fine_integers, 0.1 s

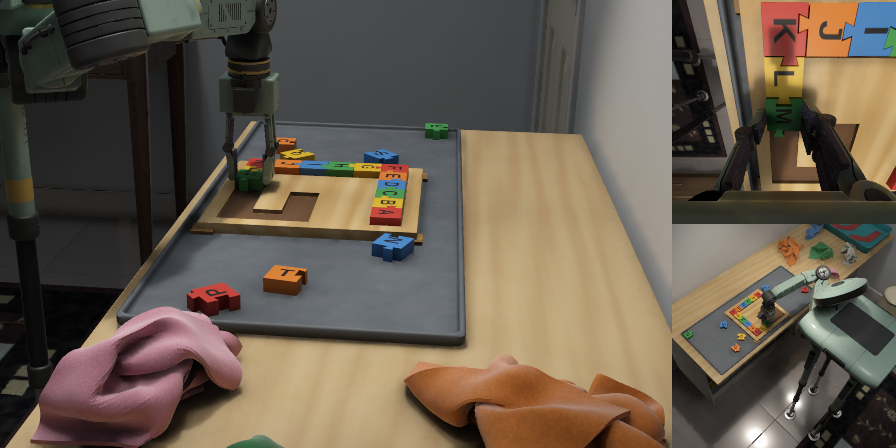R 520 59 50, 0 0 -100, 100 1 0, 42. Base. Camera 826 -1457 517, -11 93 -34, 99 12 1
52015,5902,5047,-22086,-22296,-37,4230,0,0,0

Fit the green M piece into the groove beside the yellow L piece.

52055,5993,4448,-22087,-22301,-54,3349,-8,3,0
